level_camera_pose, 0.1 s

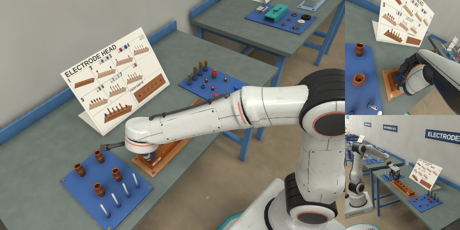R -144 764 533, 1 100 -1, -9 1 100, 28, tips 22 42 176, 33 92 178, 9 91 178, -14 58 89, -30 55 80. Base. Camera 826, -5 73 68, 100 7 0
R464691383501600499491501600028t500500500i500500500m500500500r500500500l500500500 B500500500

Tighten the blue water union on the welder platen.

R464691383499600500457500590028r500500502l500500503
